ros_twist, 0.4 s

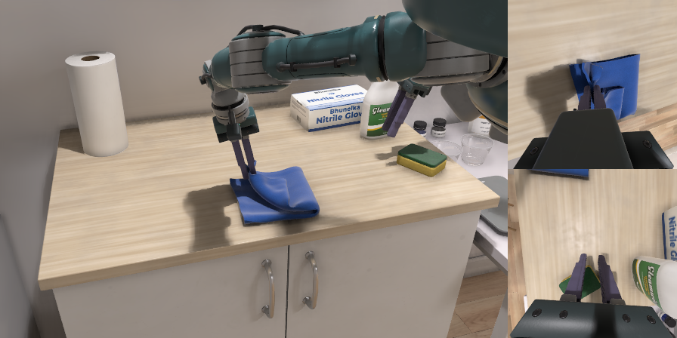R 446 -14 91, 4 31 -95, 99 -13 0, 22. L 403 329 59, 6 -22 -97, -11 -97 21, 5. Camera -449 547 578, 83 -22 -50, -26 -96 -1

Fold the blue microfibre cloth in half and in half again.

right_twist: {linear: {x: 0.000, y: 0.000, z: 0.000}, angular: {x: 0.00, y: 0.00, z: 0.00}}
right_gripper: {position: 0.022}
left_twist: {linear: {x: 0.005, y: 0.012, z: -0.030}, angular: {x: -0.02, y: 0.00, z: 0.00}}
left_gripper: {position: 0.000}
